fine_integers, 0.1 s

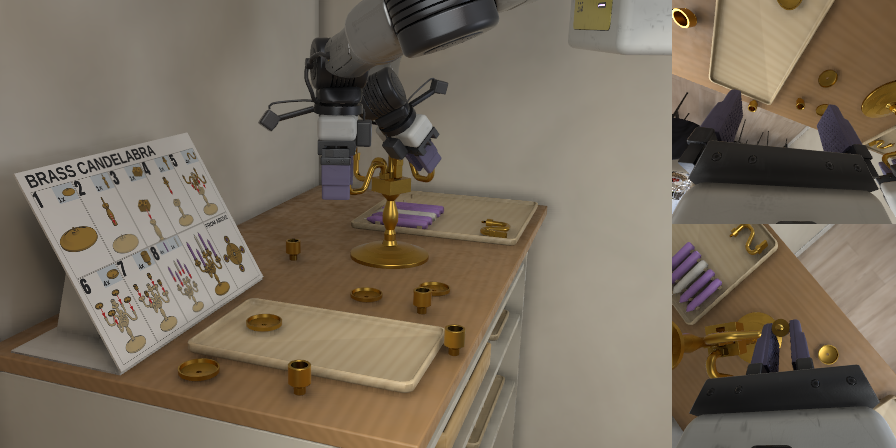R 321 -162 1077, -52 -44 -73, -66 75 1, 17. L 467 130 1092, 0 0 -100, 0 -100 0, 94. Base. Camera 403 1200 1321, 6 -96 -26, -100 -6 1
32098,-16182,107651,8538,-22622,3210,1702,46672,12997,109222,-31412,-2,1,9400,0,0,0

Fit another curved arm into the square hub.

32102,-16184,107167,8528,-22636,3239,2,46672,12977,109225,-31415,-1,1,9400,8,14,0
